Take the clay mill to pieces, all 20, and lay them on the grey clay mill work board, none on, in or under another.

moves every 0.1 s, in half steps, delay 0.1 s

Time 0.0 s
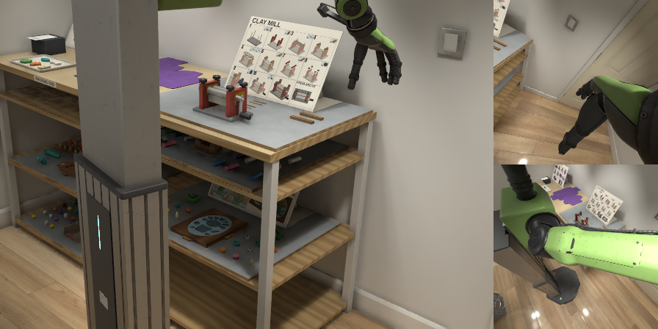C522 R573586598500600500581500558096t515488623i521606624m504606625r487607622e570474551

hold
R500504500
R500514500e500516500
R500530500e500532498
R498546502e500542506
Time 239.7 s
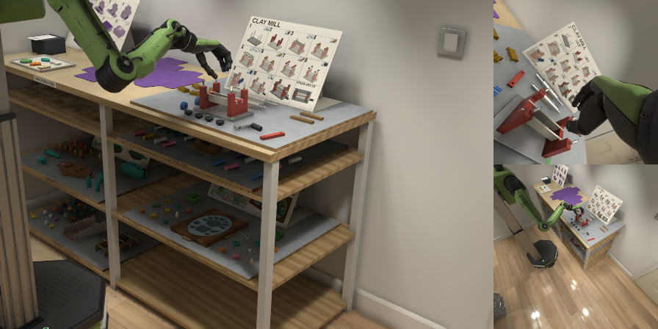C522 R482620748551586498560466572032t515524624i521570625m504571626r488571622e413602665

R502556502504498506500i500496500m500494499r500495500
R502562502504498506500t500504500i500496500m500496500r500495500
R502564500504498506500t500504499i500498500m500499500r500497500
R502562500504498506500t501519494i500490497m501495498
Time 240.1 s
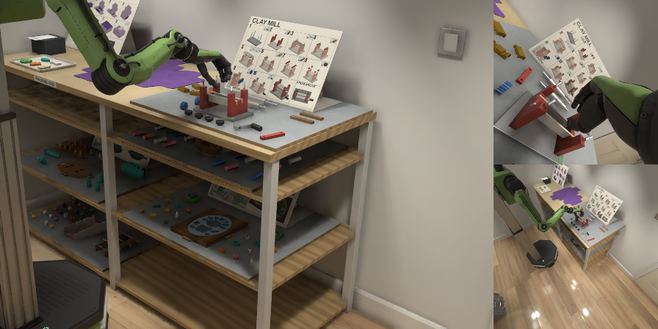C522 R482630749548588501560466573021t516529624i521565625m504564625r488565622e410605665

R502552500504498504500t500505499i500497499m500498499
R500540498504498504500t501514495i500491497m500495498
R500522498t499495502i500502501m500501501r500497500
Rt500498501i500501501m500501501r500495500
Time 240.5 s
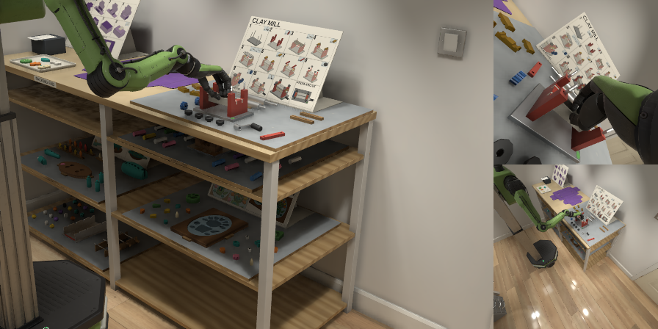C522 R482641749545589505560466572004t516540621i521558623m504560624r488563622e407607666

Rt500498502i500500501m500500501r500495500
R500500502t500493502i500503501m500501501r500502500
Rr500504500
hold
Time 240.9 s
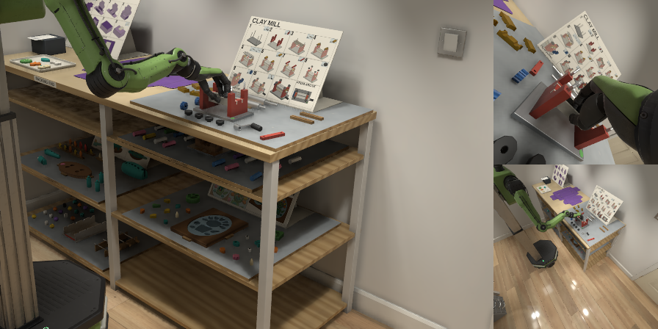C522 R482643748545589505560466572007t515537623i521559625m504561625r488559622e407607666

R500498502m500501500
R500498502
hold
hold
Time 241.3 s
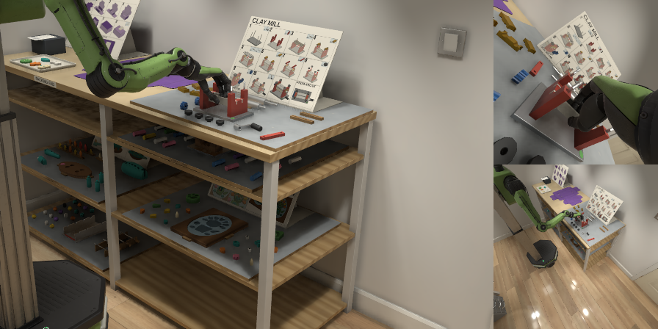C522 R482642749545589505560466572015t515532624i521562625m504562625r488563622e407607666

Rt500504500i500496500m500495500r500495500
hold
R500498502t500504500i500496500m500495500r500495500
Rt500504500i500496500m500495500r500495500
Rt500504500i500496500m500495500r500495500
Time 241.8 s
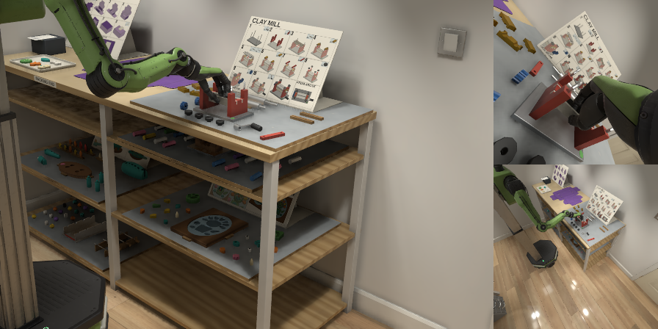C522 R482642749545589505560466572007t515536624i521558625m504558625r488558622e407607666

Rt500504500i500495500m500497500r500495500
R500500498t500499500i500495500m500500499r500496500
Rt500502500i500499500m500497499r500496500
R500502498t500506498i500498499m500496498
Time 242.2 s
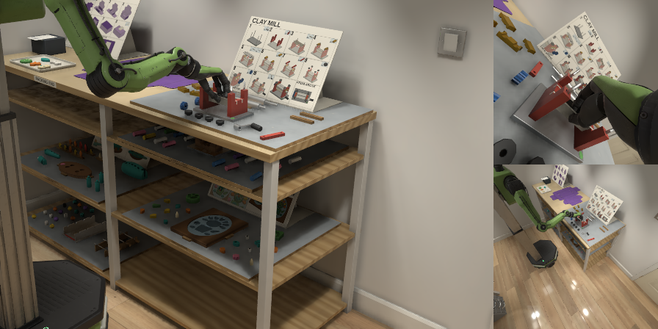C522 R482642749545589505560466572002t515537625i521554626m504556626r487552622e407607667

Rt501512496i500496498m500495498r500498499
Rt501513496i499495498m501495498r501497499
Rt501512496i499495498
R500492498500502500500m501494498
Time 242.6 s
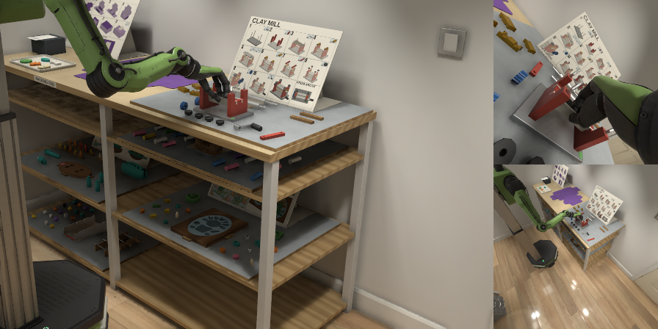C522 R482642749545589505560466572001t515539624i521553625m504555626r487552622e407607666

R500476500498502498500i500494498r500497498
R500450502496502496500
R498424502496502494500
R490414508496502492500
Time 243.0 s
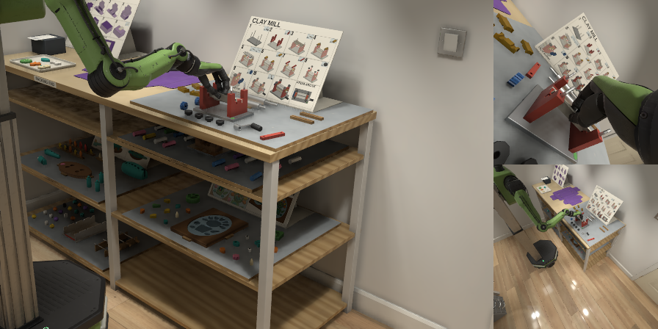C522 R483637749546589503560466572000t516539624i521554625m505554626r487549621e408606666

R481420521496498492500
R464446542500490494500
R443484563504482496500
R430510577508476500500
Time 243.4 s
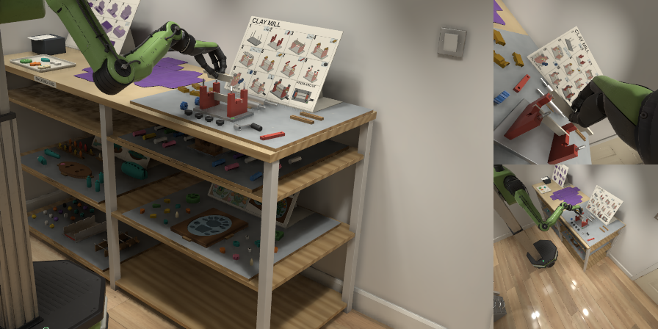C522 R479621753551586502557464574000t516539624i521554625m505553626r487549620e410606669

R424516582510476500500m500497498
R424518582510478502500
R424518582510480502500
R424520582510482502500
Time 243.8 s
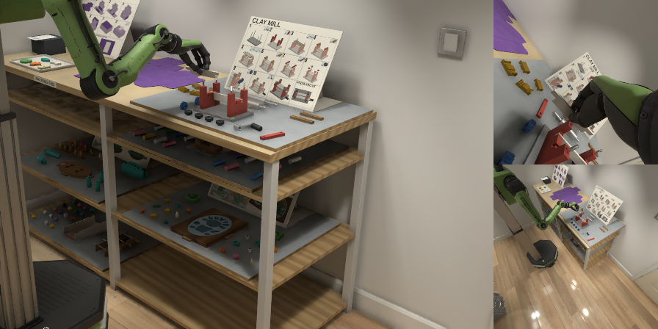C522 R464624770550585516544460580000t516539624i521554625m504554626r487549621e397614681

R424520582510484502500
R429532575510486502500
R439556565508488502500
R458580544504492500500
